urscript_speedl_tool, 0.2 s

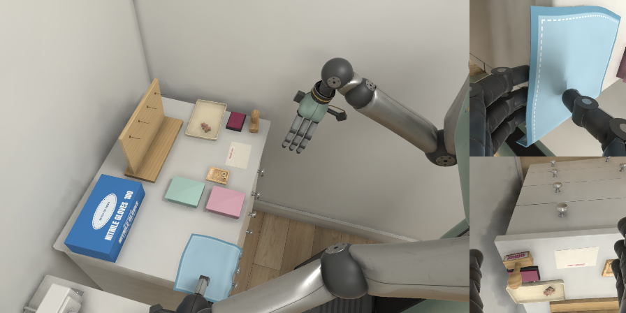R 217 788 682, -24 97 7, -26 0 -97, 126, tips 0 -75 145, 23 74 147, 0 74 147, -23 74 147. L -46 910 236, 17 71 69, 17 -71 68, 28, tips 0 23 145, 23 -23 147, 0 -22 147, -23 -22 147. Camera 1714, 3 81 59, 100 -4 0

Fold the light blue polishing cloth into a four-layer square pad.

speedl(in_tool([0.000, 0.000, 0.000, 0.00, 0.00, 0.00]), a=5) # right
rq_move(0) # right
set_thumb([0.000, 0.000, 0.000]) # right
set_index([0.000, 0.000, 0.000]) # right
set_middle([0.000, 0.000, 0.000]) # right
set_ring([0.000, 0.000, 0.000]) # right
speedl(in_tool([0.000, -0.004, -0.016, 0.00, 0.00, 0.00]), a=5) # left
rq_move(222) # left
set_thumb([0.000, -0.018, 0.000]) # left
set_index([0.000, 0.022, 0.000]) # left
set_middle([0.000, 0.020, 0.000]) # left
set_ring([0.000, 0.020, 0.000]) # left
